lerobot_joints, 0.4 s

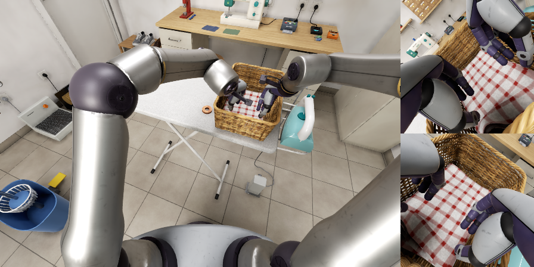R joints 6 17 99 155 -36 -156, 510 -246 970, -14 19 -97, 95 -24 -18, 29, tips 17 29 136, 24 74 138, 5 74 138, -14 74 134. L joints -33 44 79 142 -26 -160, 550 -142 974, 16 -1 -99, -82 56 -14, 28, tips 17 -29 137, 24 -73 138, 5 -74 138, -14 -74 134. Camera 44 0 1436, 61 0 -79, -1 -100 0
{"right_j1.pos": 5.6, "right_j2.pos": 17.1, "right_j3.pos": 99.1, "right_j4.pos": 154.8, "right_j5.pos": -36.2, "right_j6.pos": -156.3, "right_grip.pos": 27, "right_thumb_x.pos": 16.9, "right_thumb_y.pos": 28.6, "right_thumb_z.pos": 136.3, "right_index_x.pos": 24.5, "right_index_y.pos": 73.8, "right_index_z.pos": 137.7, "right_middle_x.pos": 5.5, "right_middle_y.pos": 73.8, "right_middle_z.pos": 137.7, "right_ring_x.pos": -13.9, "right_ring_y.pos": 74.1, "right_ring_z.pos": 133.6, "left_j1.pos": -32.9, "left_j2.pos": 43.7, "left_j3.pos": 79.4, "left_j4.pos": 142.1, "left_j5.pos": -26.0, "left_j6.pos": -159.8, "left_grip.pos": 27, "left_thumb_x.pos": 16.6, "left_thumb_y.pos": -28.9, "left_thumb_z.pos": 136.8, "left_index_x.pos": 24.5, "left_index_y.pos": -73.5, "left_index_z.pos": 137.9, "left_middle_x.pos": 5.5, "left_middle_y.pos": -74.2, "left_middle_z.pos": 137.7, "left_ring_x.pos": -13.9, "left_ring_y.pos": -74.2, "left_ring_z.pos": 133.7}

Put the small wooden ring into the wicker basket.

{"right_j1.pos": 2.6, "right_j2.pos": 13.1, "right_j3.pos": 96.3, "right_j4.pos": 153.4, "right_j5.pos": -39.2, "right_j6.pos": -155.1, "right_grip.pos": 27, "right_thumb_x.pos": 16.9, "right_thumb_y.pos": 28.7, "right_thumb_z.pos": 136.3, "right_index_x.pos": 24.2, "right_index_y.pos": 74.3, "right_index_z.pos": 137.6, "right_middle_x.pos": 5.5, "right_middle_y.pos": 74.6, "right_middle_z.pos": 137.2, "right_ring_x.pos": -14.1, "right_ring_y.pos": 74.1, "right_ring_z.pos": 133.6, "left_j1.pos": -33.8, "left_j2.pos": 39.1, "left_j3.pos": 79.2, "left_j4.pos": 142.5, "left_j5.pos": -25.8, "left_j6.pos": -160.2, "left_grip.pos": 27, "left_thumb_x.pos": 16.5, "left_thumb_y.pos": -28.5, "left_thumb_z.pos": 136.4, "left_index_x.pos": 24.6, "left_index_y.pos": -73.4, "left_index_z.pos": 137.9, "left_middle_x.pos": 5.5, "left_middle_y.pos": -74.1, "left_middle_z.pos": 137.7, "left_ring_x.pos": -14.1, "left_ring_y.pos": -74.2, "left_ring_z.pos": 133.7}
